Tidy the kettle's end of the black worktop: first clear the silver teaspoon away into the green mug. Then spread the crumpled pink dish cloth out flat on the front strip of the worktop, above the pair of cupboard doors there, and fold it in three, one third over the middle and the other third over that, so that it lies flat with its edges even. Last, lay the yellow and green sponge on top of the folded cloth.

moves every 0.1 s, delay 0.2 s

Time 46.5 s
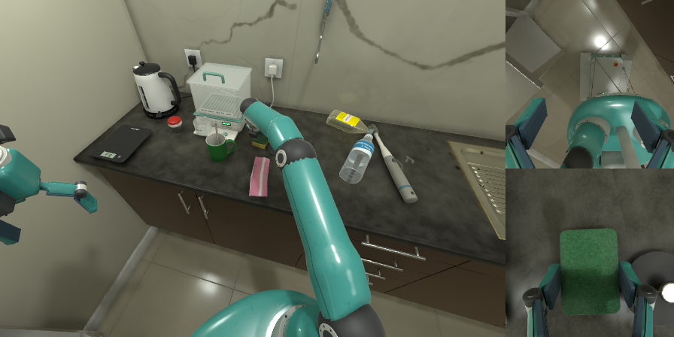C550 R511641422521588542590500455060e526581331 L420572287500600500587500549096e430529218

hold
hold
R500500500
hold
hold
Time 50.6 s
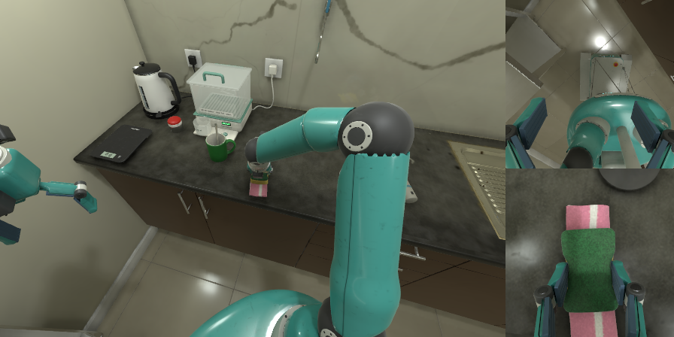C550 R508639371507588546599499486051e543541305 L420572287500600500587500549096e430529218

R500499499500499500522
R500498499
R500497499
R500490500
R500481500
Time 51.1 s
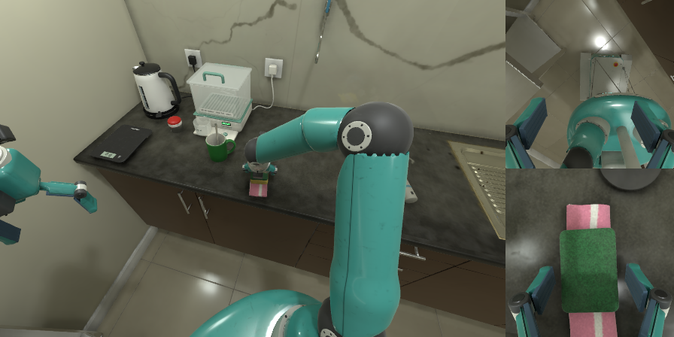C550 R508639371507588546599500487082e543541305 L420572287500600500587500549096e430529218

R500472498
R501466495500500500505
R501464487
R501464477500500500511
R502464470
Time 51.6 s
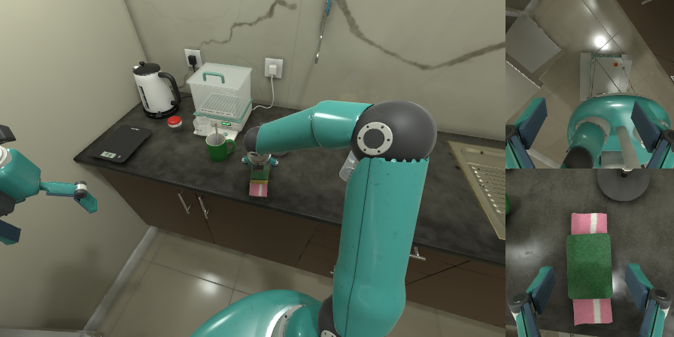C550 R508626369506588547599500487082e547536296 L420572287500600500587500549096e430529218

R503465467500501500503
R503471472
R502480480
R501489489
hold
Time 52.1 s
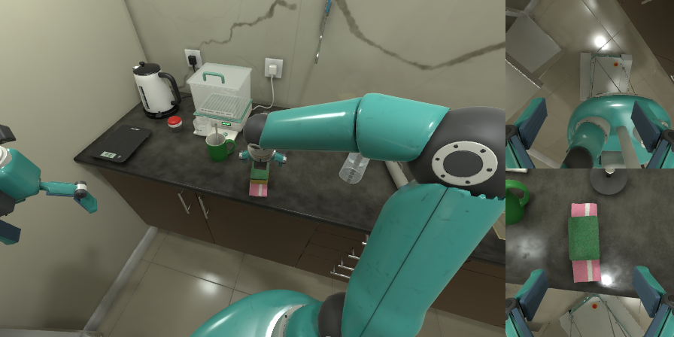C549 R509608354507588547599500486096e555530282 L420572288500600500587500549096e430529218

hold
R500499500
hold
hold
hold
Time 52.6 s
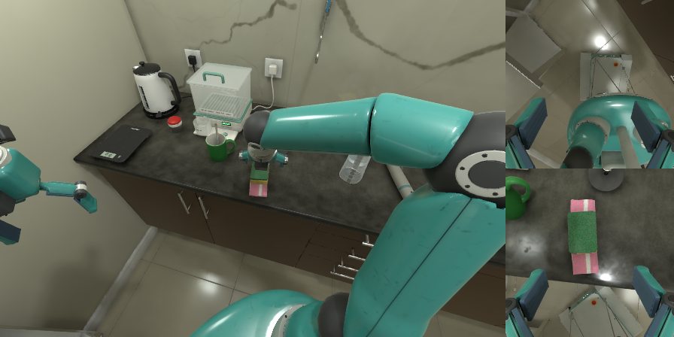C550 R509607352507588547599500486096e556530281 L420572287500600500587500549096e430529218

hold
hold
hold
hold
hold
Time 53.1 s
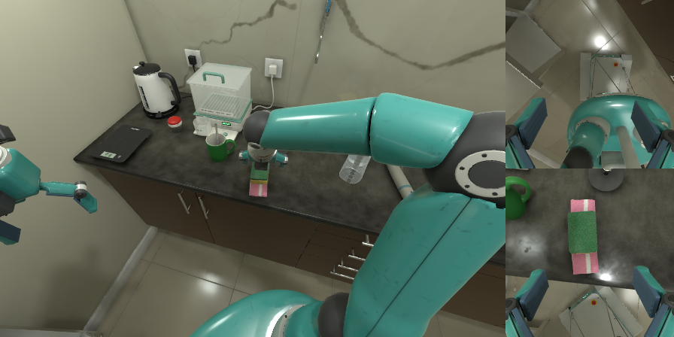C550 R509607352507588547599500486096e556530281 L420572287500600500587500549096e430529218

done
